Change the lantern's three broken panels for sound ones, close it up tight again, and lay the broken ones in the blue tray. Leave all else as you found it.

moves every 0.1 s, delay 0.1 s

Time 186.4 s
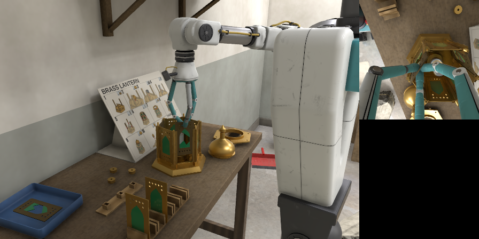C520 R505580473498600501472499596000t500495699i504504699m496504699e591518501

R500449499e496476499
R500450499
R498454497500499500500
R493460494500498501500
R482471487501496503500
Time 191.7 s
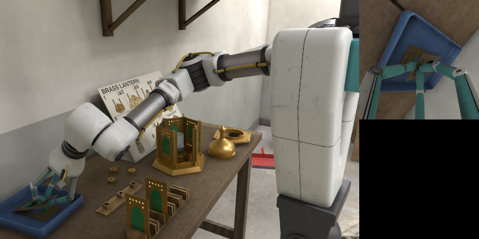C520 R412615415444581520425441530002t500490701i504505699m496505699e513538463

R501502498
hold
hold
hold
hold
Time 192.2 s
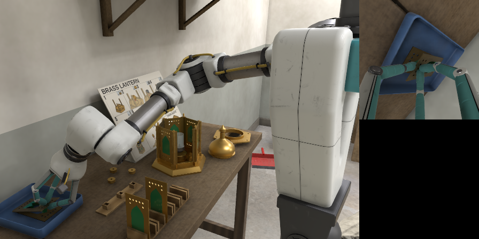C520 R412617415444581520425441530002t500490701i504505699m496505699e513540463

Rt500514494i490491495m510492495
Rt500503496i501497498m500498498
Rt500491498i512504501m488504501
Rt500487499i516507502m484507502
Rt500487500i517508502m484507502
Rt500491500i508504501m493504501
hold
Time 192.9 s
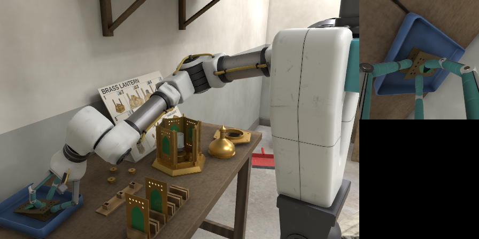C520 R412617415445581520425442530031t500477700i518511700m481511700e513540463

Ri499499500m501500500
R501493499t500501500
R501484499t500503500
R502472499500499499500
R504462498501498498500t500502500e499476506
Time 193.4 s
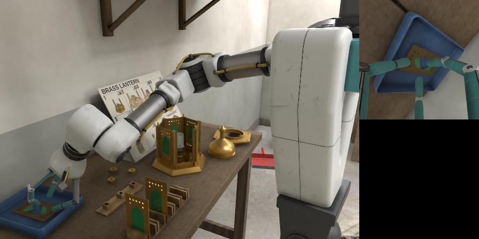C520 R412615415445581520425442530036t500474699i520512700m479512700e513539464

R513460497503494495500t500501500e501467510
R525464496506487491500
R541473495508480486500
R554478495510473482500
R563481495510467479500
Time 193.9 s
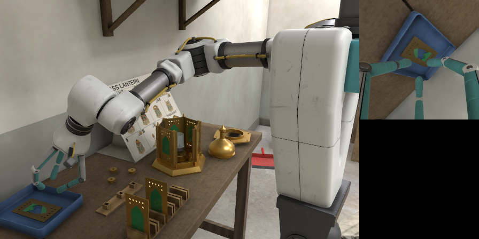C520 R420601414450585517417447517034t500476699i520512700m480512700e514526468

R567481495510464478500e519459519
R569482495508462477500
R569483494506462478500
R569484493505461478500
R569486493503460479500
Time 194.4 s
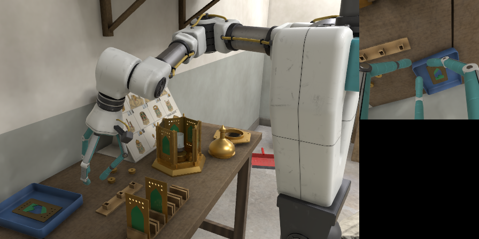C520 R448593412470595509410474466034t500476699i520512700m480512700e522511477

R567487493501461480500
R564490493499463482500
R555492494498468485500
R544495495498474488500e514493509
R528496496498483492500
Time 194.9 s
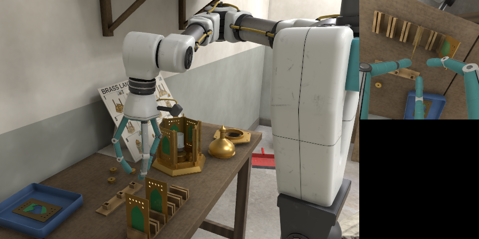C520 R476589410493600500438496422034t500476699i520512700m480512700e531504483

R515498497499491495500
hold
hold
hold
R499505499t500502500i497498500m503498500
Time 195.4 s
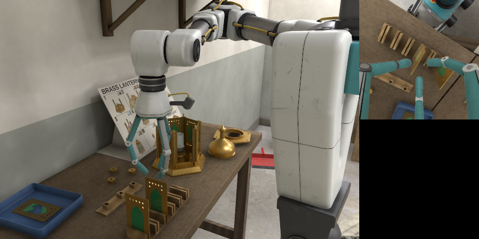C520 R484588409500600498450498413034t500476699i520512700m480512700e533502484

R500511499t500505500i495497500m505497500
R500519499
R500522499t500505500i496498500m504498500
R500521499i496498499m504497499
R500516499t500507498i490495497m510494497
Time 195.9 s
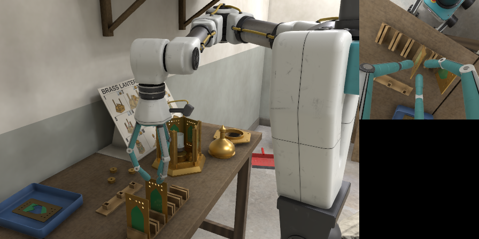C520 R484594409501600498450499413023t500482699i515509700m485509700e533506484

R500510499t500501500i500500499m500499500
Ri503501501m497502501
hold
Ri502501501
hold
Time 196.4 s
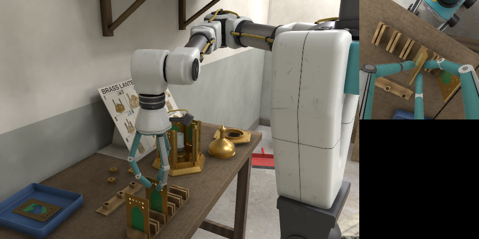C520 R484598409501600498450499413019t500484699i514508699m486508700e532509484

hold
Rt500504500i496498500m505497500
hold
Rt500504500i496498500
Rt500504500i496498500m505497500
Rt500504500i496498500m505497500
Rt500504500i496498500m505497500
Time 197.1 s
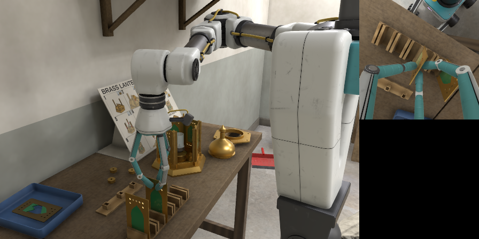C520 R484598409501600498450499413009t500489699i510506699m491505700e532509484

Rt500501500i496497500m505497500
Rt500499500i496497500
Rt500502499i498499499m503498498
Rt500511496i489494495m511493494
Rt500518493i480489490m521488489
Rt500521491i475485486m526485486
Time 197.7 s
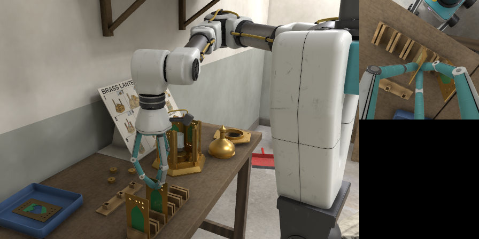C520 R484598409501600498450499413000t500492699i505503699m496503699e532509484

hold
Ri476486487
R500497498
R500489498
R500479498
R500467499
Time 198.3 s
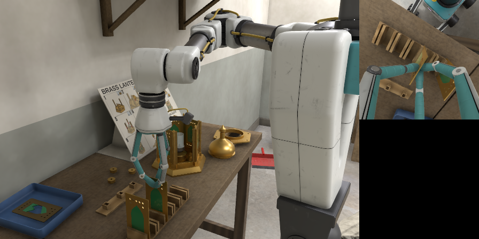C520 R484597409501600498450499413000t500494698i504503699m497503699e532508484

R501458502500499500500
R503455510500496500500
R507456521500492500500e528475511
R512460535501487499500
R516463547501483499500
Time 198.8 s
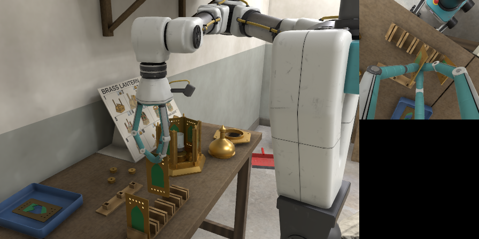C520 R485580414500600498455498411000t500494698i504503699m497503699e538499486

R518466554500481499500
R518466557500480500500
R518466558500479500500
R519465557501479500500e557497514
R519465557501479499500e555497511
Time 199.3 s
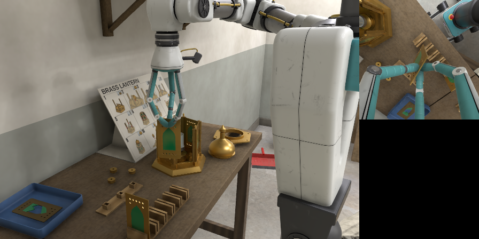C520 R492566437501600498482498402000t500494698i504503699m497503699e561496495

R518466557501479499500e549498507
R517470558501479500500
R517477558501479500500
R516485553501482500500
R515493545501485499500
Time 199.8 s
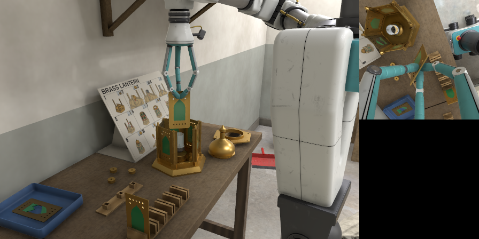C520 R499554462501600498513498401000t500494698i504503699m497503699e581496498

R511502530501488499500
R506508517501491500500
R503508507501494500500
hold
hold
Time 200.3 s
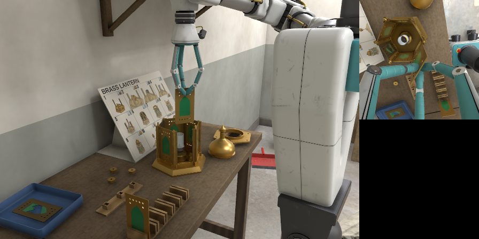C520 R503555473502600499527498404000t500494698i504503699m497503699e590500499

hold
hold
hold
R499498498
hold
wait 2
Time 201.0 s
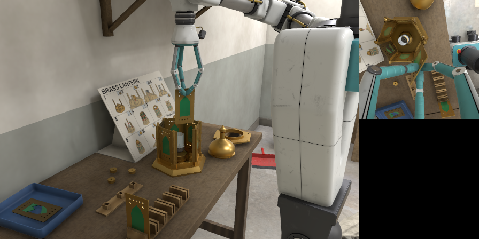C520 R503555473502600499528499404000t500494698i504503699m497503699e589500499

hold
R500500497500501500500
R500502496500502500500
R501504495
R501505495500502500500
R501505496
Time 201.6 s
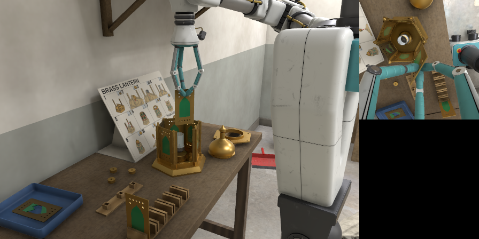C520 R503556473502600499526499403000t500494698i504503699m497503699e589501499

R500506498
R500506498
R500506499e503502500
R500505498e504501500
R500505499
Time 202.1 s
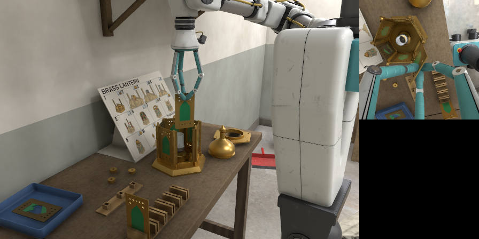C520 R503559472502600499525498403000t500494698i504503699m497503699e589502500

R500505499
R500506499
R500505498
R500504498
hold
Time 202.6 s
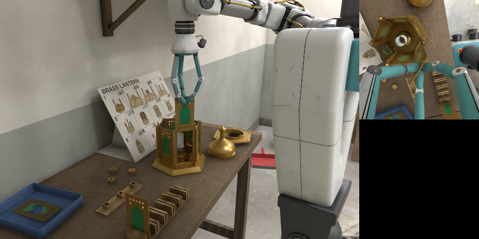C520 R503562472502600499525498403000t500494698i504503699m497503699e590503500

hold
hold
R501500498
R500506499
R500514500
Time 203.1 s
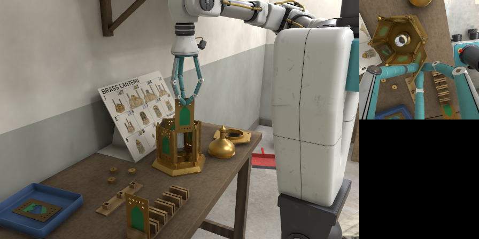C520 R503563472502600499525498403000t500494698i504503699m497503699e590503500

R500524501
R501531502
R500536502
R500537501e505514501
R500537500
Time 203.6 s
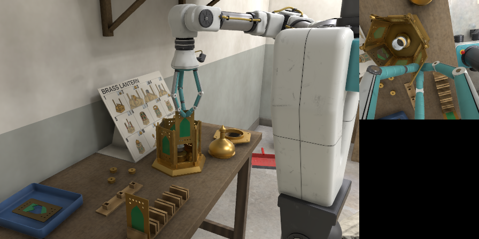C520 R503575473502600499525498403000t500494698i504503699m497503699e591508500

R500535500
R501529499
R501522499
R500514498
R500511498t500518493
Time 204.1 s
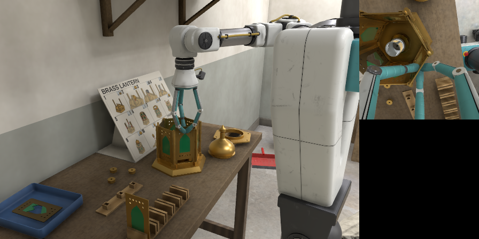C520 R503588474502600499525498403000t500494698i504503699m497503699e591513501

hold
hold
hold
hold
R500499499t500509496i488492494m513492494
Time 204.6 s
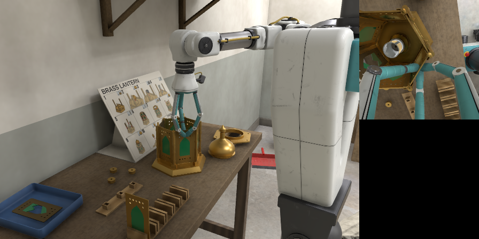C520 R503591474502600499525498403000t500494698i504503699m497503699e591515501

Rt500501500i500500501m500500501
Rt500499500i501500500m499500500
Rt500499500i501501500m499501500
Rt500498500i501500499m498500499
Rt500497499i502500499m498500499
Rt500490500i509504499m489505499
Rt500488501i514507500m484507500
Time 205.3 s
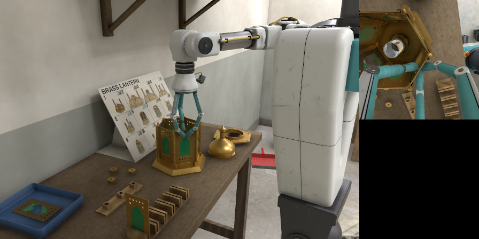C520 R503591474502600499525498403006t500490698i507505699m494506699e591515501

Ri511506500m488506500
Ri505502501m495502501
R500494498m501499500
R500485498
R500474498501501500500
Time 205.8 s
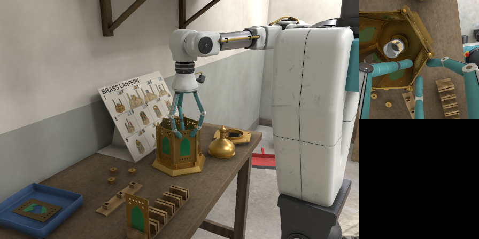C520 R503590474502600499525498403031t500479699i519511700m481511700e591515501

R500464499501502500500
R498463500501507501500
R494469503501516501500
R490480508502528502500e496490499
R485491512503541503500e493492499
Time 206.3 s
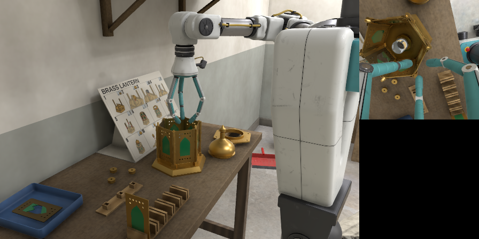C520 R502578475500600500514500401030t500479699i519511700m481511699e591510501

R481498516504551504500
R479501517505558505500
R477501518505561505500
R477501518504563505500
R477502518503563504500
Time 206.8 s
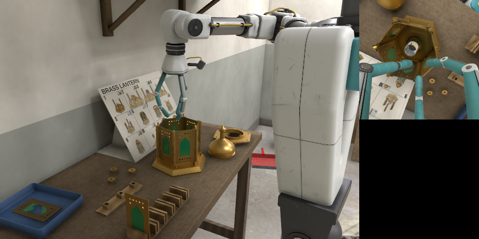C520 R494577483497600507441504420030t500479699i519511700m481511699e585508501

R478502519502563504500
R478502519502561504500e477497498
R479502518502557504500e480497498
R483502514501549504500e484498498
R488503509500538503500e490502499
